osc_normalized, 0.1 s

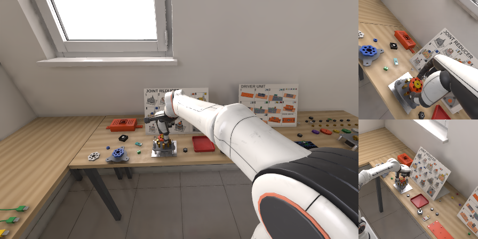R 584 212 109, 1 1 -100, 93 37 1, 32, tips 21 31 176, 22 105 178, 9 64 89, -15 61 79, -31 60 72. Base. Camera 30 153 586, 83 -4 -56, -5 -100 0

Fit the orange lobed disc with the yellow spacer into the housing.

[-0.003, -0.001, -0.017, 0.000, -0.007, -0.007, 0.75, 0.000, 0.000, 0.000, 0.000, 0.000, 0.000, 0.000, 0.000, 0.000, 0.000, 0.000, 0.000, 0.000, 0.000, 0.000, 0.000, 0.000, 0.000]
